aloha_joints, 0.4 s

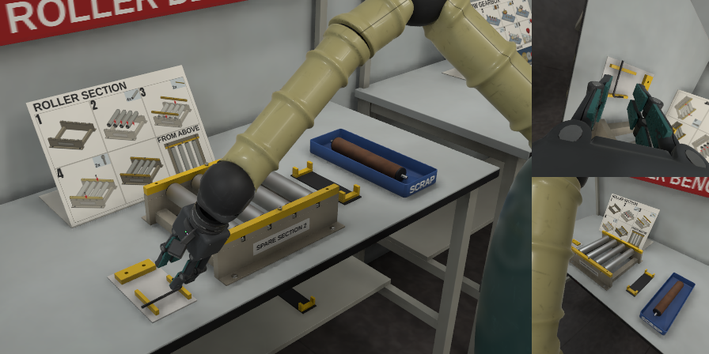R joints 136 -13 59 97 -77 -52 20, 647 336 104, 51 6 -86, 85 -15 50, 38. Torso joints 506. Camera -59 959 783, 55 -69 -47, -78 -62 -1
[2.379, -0.221, 1.036, 1.692, -1.346, -0.909, 0.355, 0.34, 0.506]

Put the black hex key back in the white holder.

[2.452, -0.173, 1.134, 1.681, -1.252, -1.006, 0.280, 0.93, 0.506]
